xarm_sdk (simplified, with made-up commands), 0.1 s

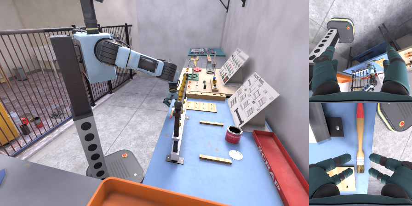R 509 -119 39, 1 0 -100, -70 71 -1, 33, tips 19 -25 109, 19 25 110, -19 25 110, -19 -25 110. L 341 439 303, 1 -38 -92, 100 3 0, 112, tips 18 66 131, 19 -66 131, -19 -66 131, -19 66 131. Base. Camera -113 -924 618, 44 77 -47, 86 -51 -3
right.set_servo_cartesian([508.8, -119.0, 39.0, -179.6, 0.3, -135.6])
right.set_gripper_position(255)
right.move_thumb(18.5, -25.0, 109.5)
right.move_index(18.6, 24.7, 109.7)
right.move_middle(-18.6, 25.4, 109.8)
right.move_ring(-18.6, -24.8, 109.9)
left.set_servo_cartesian([340.5, 439.3, 303.3, -179.8, 22.4, 91.9])
left.set_gripper_position(850)
left.move_thumb(18.4, 66.1, 131.4)
left.move_index(18.6, -66.3, 131.1)
left.move_middle(-18.6, -66.0, 131.0)
left.move_ring(-18.6, 66.2, 130.9)
base.move(0.0, 0.0, 0.0)

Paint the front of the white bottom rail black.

right.set_servo_cartesian([508.8, -119.1, 38.9, -179.7, 0.3, -135.6])
right.set_gripper_position(256)
right.move_thumb(18.5, -25.1, 109.5)
right.move_index(18.6, 25.2, 109.6)
right.move_middle(-18.6, 26.0, 109.6)
right.move_ring(-18.6, -25.2, 110.0)
left.set_servo_cartesian([340.6, 438.9, 303.5, -179.9, 22.3, 91.9])
left.move_index(18.6, -66.0, 130.8)
left.move_middle(-18.6, -65.9, 131.1)
left.move_ring(-18.6, 66.1, 131.0)
